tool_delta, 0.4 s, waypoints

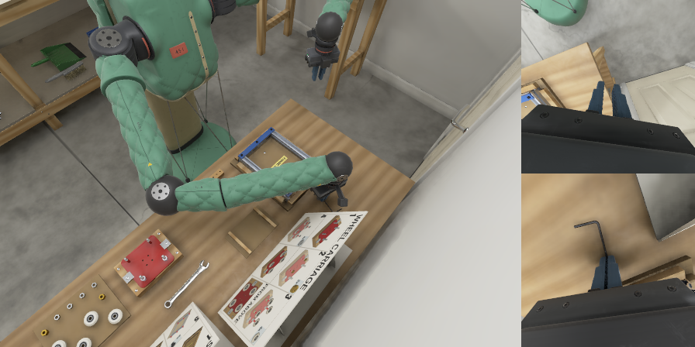R 234 960 452, 0 100 0, -86 0 -51, 2. L 232 823 898, 0 100 0, 97 0 25, 16. Base. Camera 974, 1 87 49, 100 -2 0

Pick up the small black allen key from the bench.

R499500423500500500498 L500500500 B500500500
